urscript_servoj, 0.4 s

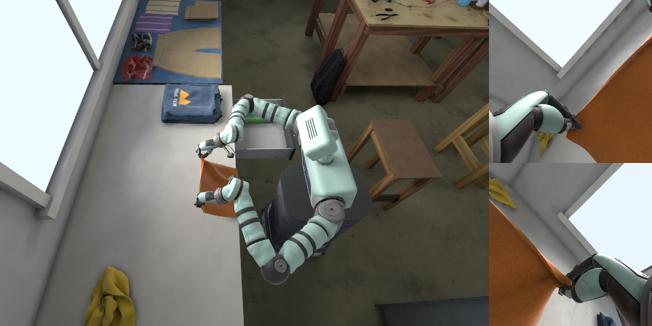R joints 92 53 -50 112 80 -112 106, 611 -106 983, 27 0 -96, 96 0 27, 0, tips 15 34 105, 18 45 105, 4 43 105. L joints 105 65 -68 115 81 -95 106, 607 130 985, 26 0 -96, -96 0 -26, 0, tips 10 -43 103, 17 -35 103, 4 -47 108. Torso joints 132. Base. Camera 520 527 1932, -9 -53 -85, -100 7 6
servoj([1.6027, 0.9325, -0.8725, 1.9502, 1.4010, -1.9518, 1.8447]) # right
rq_move(255) # right
set_thumb([0.015, 0.034, 0.105]) # right
set_index([0.018, 0.045, 0.105]) # right
set_middle([0.004, 0.043, 0.105]) # right
servoj([1.8264, 1.1301, -1.1914, 1.9991, 1.4186, -1.6640, 1.8514]) # left
rq_move(255) # left
set_thumb([0.010, -0.043, 0.103]) # left
set_index([0.017, -0.035, 0.103]) # left
set_middle([0.004, -0.047, 0.108]) # left
set_torso([0.132])
set_base([0.000, 0.000, 0.0000])

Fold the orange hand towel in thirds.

servoj([1.5490, 0.8569, -0.8817, 1.7700, 1.2093, -1.7732, 1.6685]) # right
set_thumb([0.018, 0.069, 0.084]) # right
set_index([0.016, 0.023, 0.093]) # right
set_middle([0.004, 0.031, 0.098]) # right
servoj([1.7489, 1.0410, -1.1951, 1.8159, 1.2664, -1.5290, 1.7244]) # left
set_thumb([0.017, -0.073, 0.084]) # left
set_index([0.015, -0.019, 0.092]) # left
set_middle([0.004, -0.028, 0.097]) # left
set_base([0.000, 0.000, 0.0001])
